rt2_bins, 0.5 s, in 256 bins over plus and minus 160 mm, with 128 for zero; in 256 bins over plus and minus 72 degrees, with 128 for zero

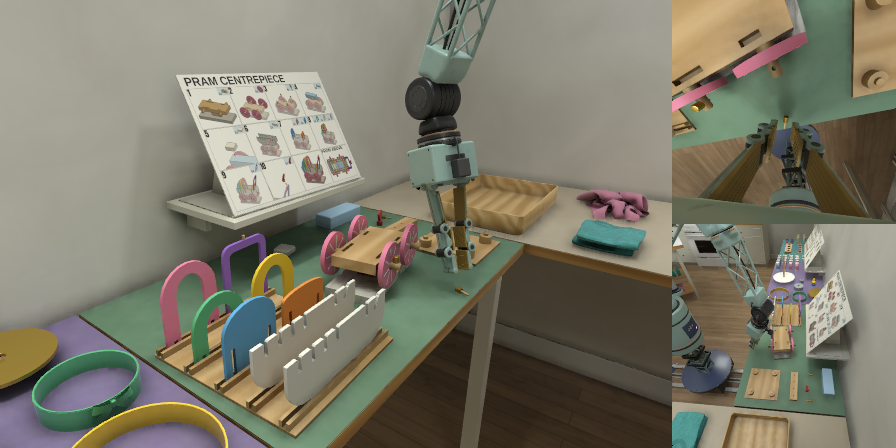R 621 -111 71, -31 13 -94, -38 -92 -1, 28. Base. Camera 302 731 462, 57 -75 -34, -80 -61 0

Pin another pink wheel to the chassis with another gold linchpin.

0 124 128 120 129 129 127 215 128 128 128
